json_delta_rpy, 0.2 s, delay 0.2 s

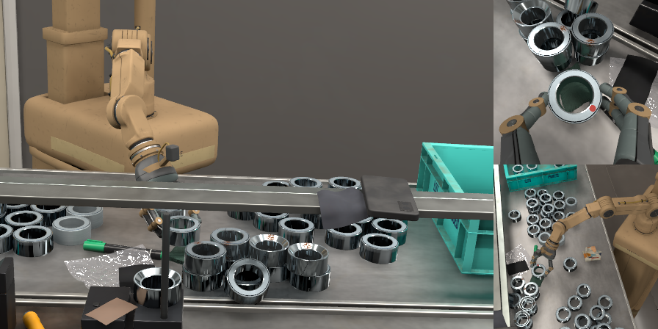R 537 -295 58, 70 -6 -71, -9 -100 0, 60, tips 0 -39 122, 10 36 123, -10 35 123. Camera 1461 -1183 634, -62 71 -34, 74 67 6

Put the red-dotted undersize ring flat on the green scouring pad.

{"arm": {"position": {"x": 4.0, "y": 1.0, "z": -0.6}, "grip": 0.43}}
